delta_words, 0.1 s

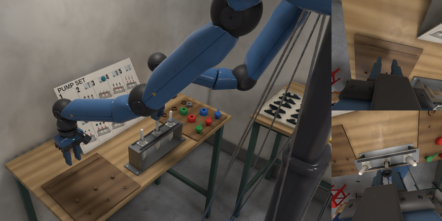R -15 709 1040, 0 100 0, 65 0 76, 27. L -329 822 896, 0 100 0, 66 0 76, 30. Base. Camera 1710, 1 55 83, 100 -2 0

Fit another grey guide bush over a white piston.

R down 5 away 1 tipaway 0 close 6 L right 0 tipaway 0 B500500500
